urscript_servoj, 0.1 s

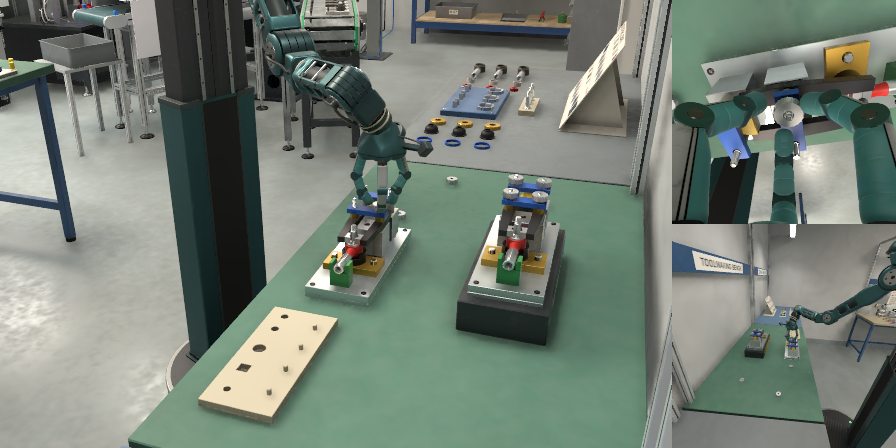R joints 18 39 55 40 -95 90, 578 -94 131, 0 -1 -100, -27 -96 1, 34, tips 0 -26 153, 22 13 152, -22 13 153. Torso joints 837. Base. Camera 1447 -1064 699, -65 63 -43, 70 71 -2
servoj([0.3211, 0.6805, 0.9662, 0.6916, -1.6618, 1.5776])
rq_move(197)
set_thumb([0.000, -0.026, 0.153])
set_index([0.022, 0.013, 0.152])
set_middle([-0.022, 0.013, 0.153])
set_torso([0.837])
set_base([0.000, 0.000, 0.0000])

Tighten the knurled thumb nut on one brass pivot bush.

servoj([0.3113, 0.7957, 0.7406, 0.6433, -1.8139, 1.2156])
rq_move(198)
set_thumb([0.000, -0.025, 0.152])
set_index([0.021, 0.013, 0.152])
set_middle([-0.022, 0.012, 0.153])
set_base([0.000, 0.000, -0.0004])
